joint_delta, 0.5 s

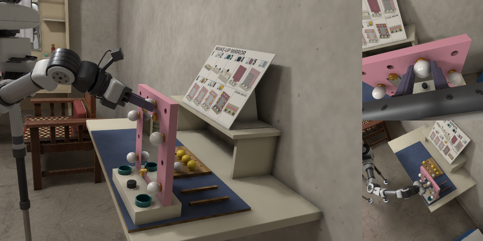R joints 82 87 -59 69 -62 68 -42, 799 -390 306, 81 41 -43, 46 -89 0, 32. Torso joints 549. Base. Camera 909 -1170 501, -2 96 -28, 100 4 7

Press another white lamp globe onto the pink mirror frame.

R488503497493497495502492 B500500500
